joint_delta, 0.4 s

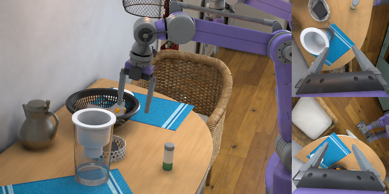R joints 29 -1 76 5 81 -72, 350 -369 1045, 0 0 -100, -68 73 0, 80. L joints 22 6 73 5 76 68, 428 346 1049, 8 2 -100, -100 0 -8, 79. Torso joints 218. Camera -39 1622 1680, 29 -87 -41, -94 -35 7

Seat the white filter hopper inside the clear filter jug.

L506482501501502494500
